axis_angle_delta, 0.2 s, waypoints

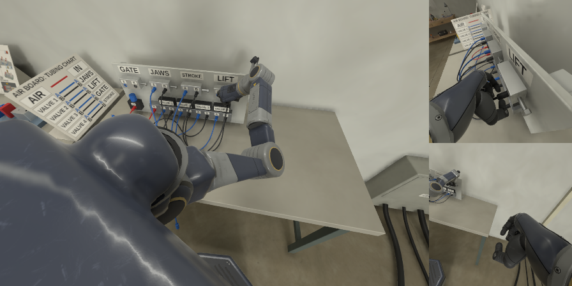R 381 -474 1271, 1 45 -90, 82 51 26, 10, tips 17 29 106, 18 64 108, 6 44 74, -10 40 66, -21 39 59. L 559 521 1038, 33 27 -91, 63 -77 0, 10, tips 18 -29 106, 18 -64 107, 6 -45 69, -10 -41 60, -22 -40 54. Base. Head 50 50. Camera 84 58 1515, 41 49 -77, 77 -64 0

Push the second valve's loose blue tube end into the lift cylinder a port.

right position: 0.0 0.0 0.0; gripper: 1.0; thumb: 0.0 0.1 -0.1; index: 0.0 0.0 0.0; middle: 0.0 0.0 0.0; ring: 0.0 0.0 0.0; little: 0.0 0.1 -0.1
left position: -1.6 -1.9 3.5; rotation: 0.01 0.12 -0.99 6.0; gripper: 0.9; thumb: 0.0 0.1 0.0; index: -0.1 0.0 0.0; middle: 0.0 0.0 0.4; ring: 0.0 0.1 0.6; little: 0.1 0.0 0.5
base: 0.0 0.0 0.0
head: -0.1 0.0
